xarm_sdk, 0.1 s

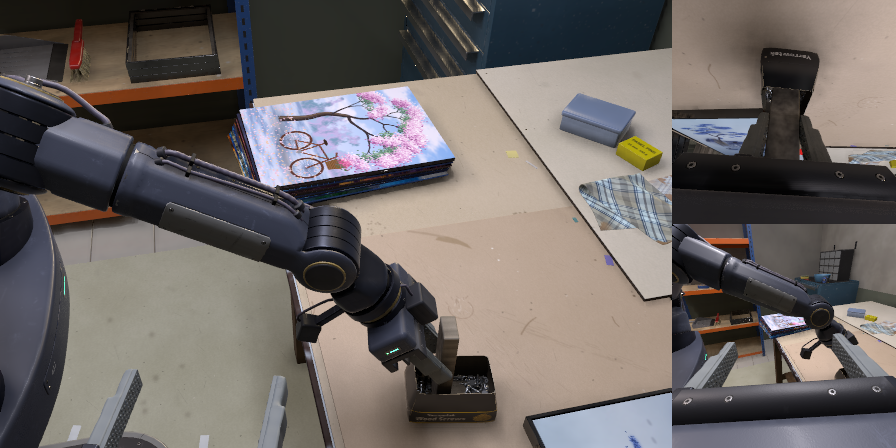R 366 -307 292, 31 95 -7, 95 -31 6, 110. L 627 -170 87, 57 -12 -81, 20 98 0, 34. Camera 402 -640 753, 16 73 -67, 98 -21 0
right.set_servo_cartesian([365.8, -306.6, 291.5, 139.5, -84.8, 112.6])
right.set_gripper_position(850)
left.set_servo_cartesian([627.0, -170.4, 87.0, -179.7, 35.8, 168.6])
left.set_gripper_position(266)

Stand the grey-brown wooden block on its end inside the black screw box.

right.set_servo_cartesian([366.4, -306.6, 291.3, 139.5, -84.7, 112.5])
left.set_servo_cartesian([639.9, -176.2, 84.4, -179.8, 35.1, 168.5])
left.set_gripper_position(0)
